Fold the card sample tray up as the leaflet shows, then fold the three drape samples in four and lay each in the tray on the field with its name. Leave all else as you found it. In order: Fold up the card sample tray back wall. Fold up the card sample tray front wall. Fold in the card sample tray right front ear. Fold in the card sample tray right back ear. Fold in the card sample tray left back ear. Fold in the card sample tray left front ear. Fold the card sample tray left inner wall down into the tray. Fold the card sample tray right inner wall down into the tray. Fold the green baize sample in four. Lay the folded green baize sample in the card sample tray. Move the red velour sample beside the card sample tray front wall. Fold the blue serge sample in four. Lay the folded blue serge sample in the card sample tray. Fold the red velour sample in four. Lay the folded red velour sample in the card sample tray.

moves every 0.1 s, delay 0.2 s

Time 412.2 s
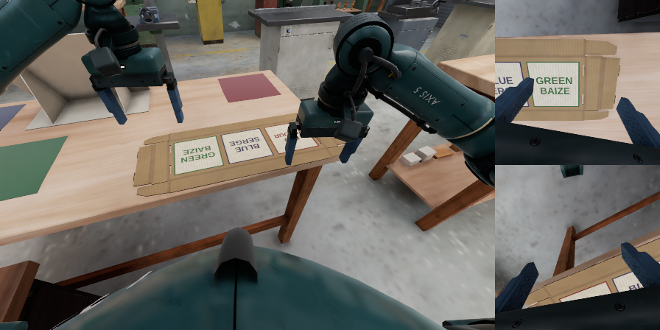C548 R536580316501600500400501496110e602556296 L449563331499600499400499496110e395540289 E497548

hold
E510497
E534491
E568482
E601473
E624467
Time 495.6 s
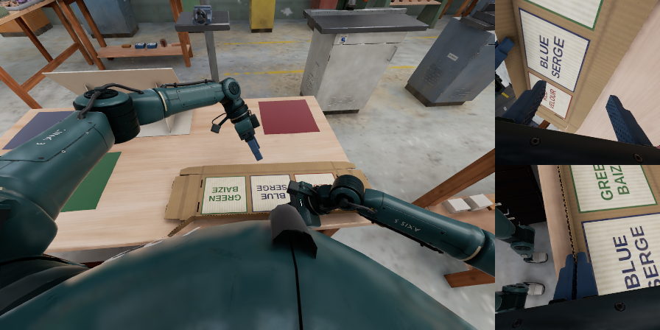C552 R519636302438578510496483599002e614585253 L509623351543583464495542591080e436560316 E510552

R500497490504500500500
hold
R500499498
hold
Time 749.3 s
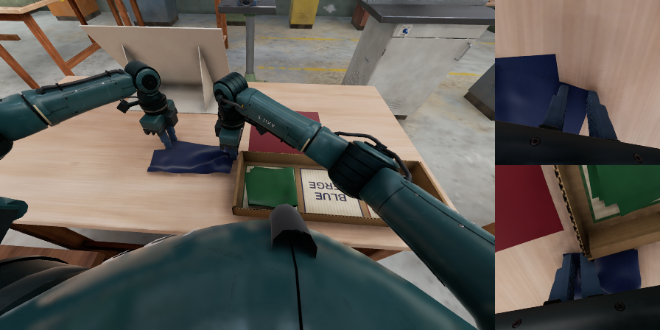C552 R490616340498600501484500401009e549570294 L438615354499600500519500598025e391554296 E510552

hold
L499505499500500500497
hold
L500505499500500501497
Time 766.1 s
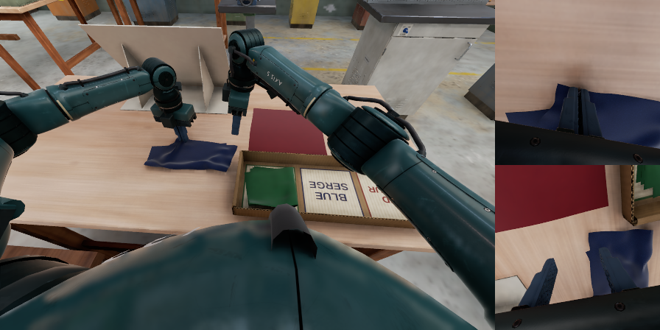C552 R491600356486599501490500400056e545556298 L447614357502600501597498475002e397555301 E510552

hold
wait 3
L499496500500500500505
L499491499500501501500
L500487499
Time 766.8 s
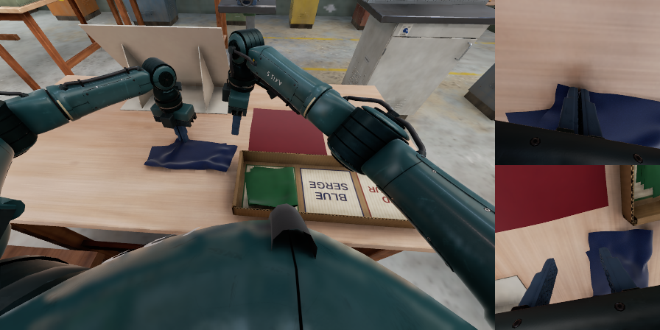C552 R491600356486599501490500400056e545556298 L447614357502600501597498476002e397555301 E510552

L500486497499500501500
L499484495499498500500
L497482492500496500500
L496482490500495500500
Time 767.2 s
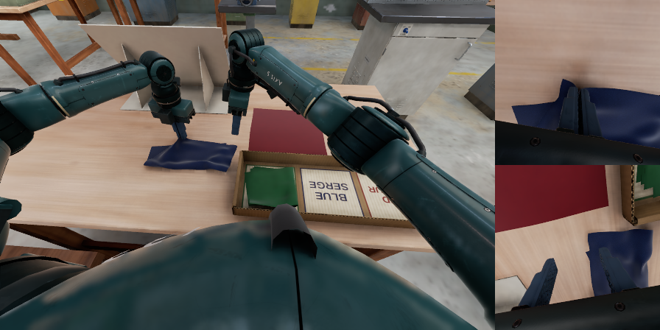C552 R491600356486599501490500400056e545556297 L447610356501600501597499475002e397553301 E510552

L496482490500494500500
L496482491499494500500
L496482491499494500500
L496482491500495500500
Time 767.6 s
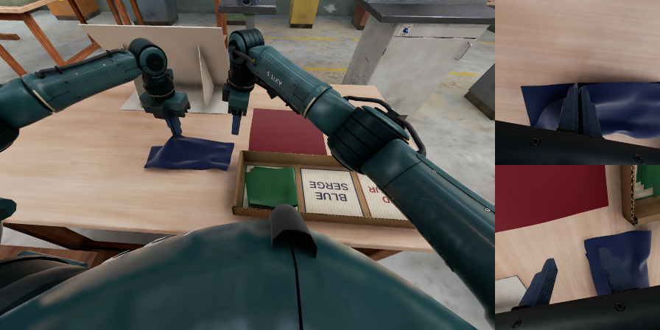C552 R491600356486599501490500400056e545556297 L445602352501600501598499482002e393551299 E510552

L496483491500495500500
L497486490
L497489489
L496491489
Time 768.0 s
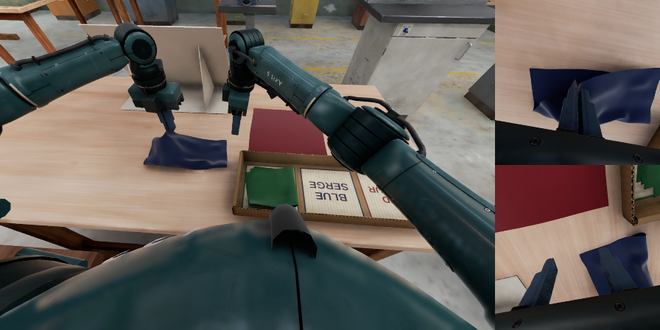C552 R491600356486599501490500400056e545556297 L444595349501600501599499489002e391548297 E510552

L496491488
L496491488
L496491488
L496491489
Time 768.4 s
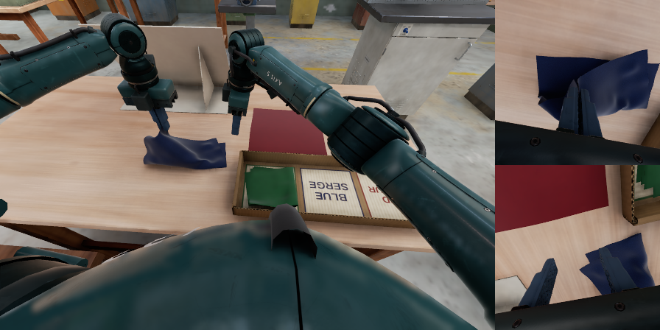C552 R491600356486599501490500400056e545556297 L442590344501600500600499490002e388547294 E510552

L497492490
L498494494
hold
L500500500
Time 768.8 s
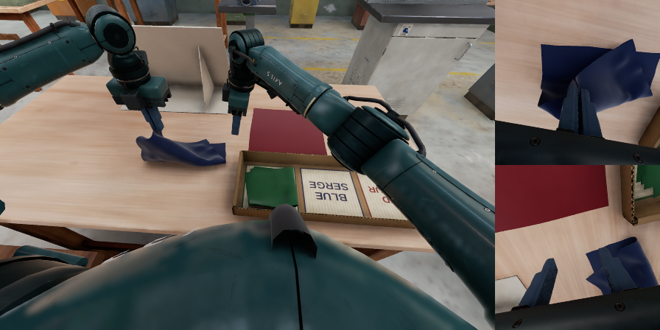C552 R491600356486599501490500400056e545556297 L441587339501600500600499490002e385545291 E510552

hold
hold
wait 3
L495501490500497500500
L491502479500495500500
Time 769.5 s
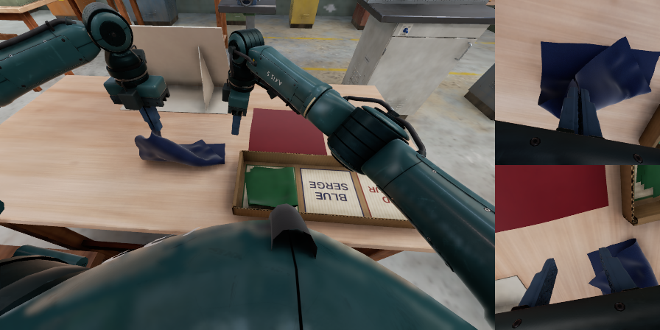C552 R491600356486599501490500400056e545556297 L441586339501600500600499490002e385545291 E510552

L488502474500494500500
L488503475500494500500
L488503476500494500500
L489503476500494500500
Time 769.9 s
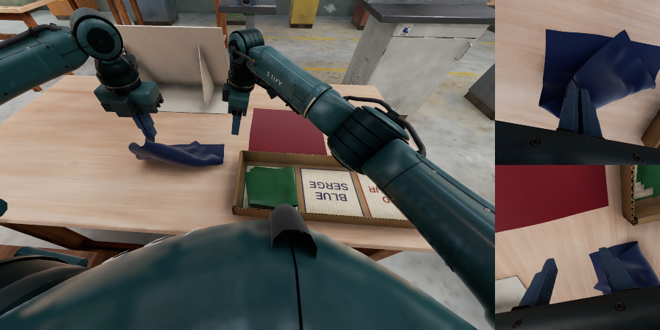C552 R491600356486599501490500400056e545556298 L438587332501600501600499496002e381545285 E510552

L489503476499494500500
L489504476499494500500
L489508478497494500500
L489513480495494499500
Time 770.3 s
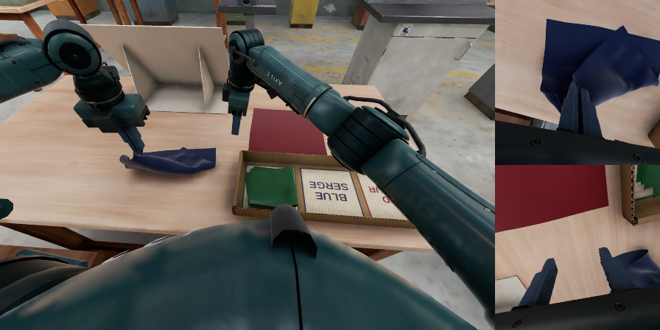C552 R491600356486599501490500400056e545556297 L433588322501600501600499504002e375544276 E510552

L489515482494494499500
L490515481494494499500
L491515481494494499500
L491515481494494499500
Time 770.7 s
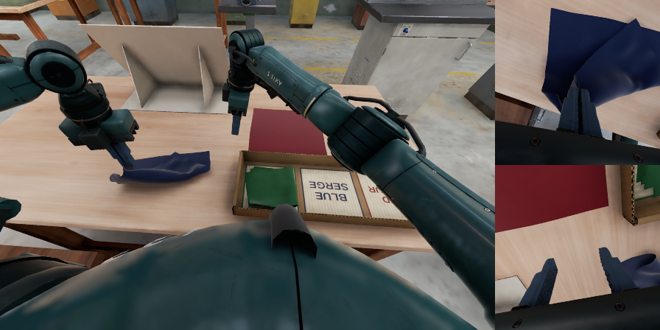C552 R491600356486599501490500400056e545556297 L428593313502600495599499513002e372543267 E510552

L490515482494494499500
L490515482494494499500
L491514485
L493513487
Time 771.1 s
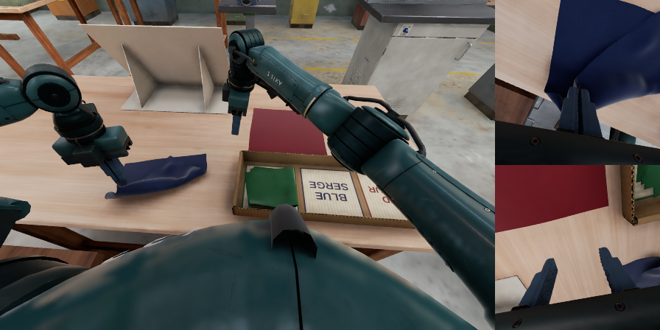C552 R491600356486599501490500400056e545556297 L425599305504599487598499522002e370542261 E510552

L494513488
L495513488
L495513488
L495513488
